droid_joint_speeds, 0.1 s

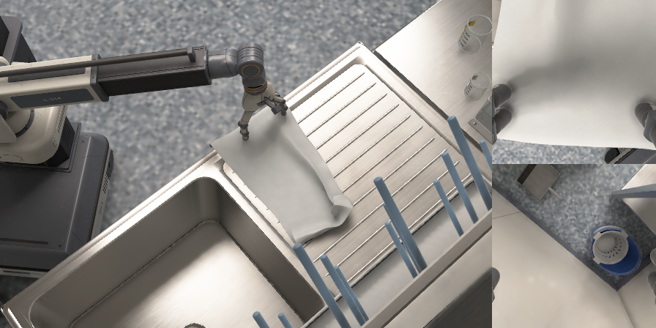R joints -18 109 225 0 -109 -72, 629 23 1023, 0 0 -100, 0 100 0, 126, tips 0 -75 146, 12 74 147, -12 74 147. L joints 97 99 241 9 -91 38, 2 858 917, 14 16 -98, 71 -71 -1, 108, tips 0 63 146, 12 -61 147, -12 -63 146. Torso joints 548. Camera 808 888 2418, -41 -4 -91, -9 100 0

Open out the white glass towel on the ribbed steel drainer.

[0.00, 0.00, 0.000, 0.00, 0.00, 0.00, 0.00, 0.000, 0.000, 0.000, 0.000, 0.000, 0.000, 0.000, 0.000, 0.000, 0.00, 0.00, 0.000, 0.00, 0.00, 0.00, 0.14, 0.000, 0.000, 0.000, 0.000, 0.000, 0.000, 0.000, 0.000, 0.000, 0.000]
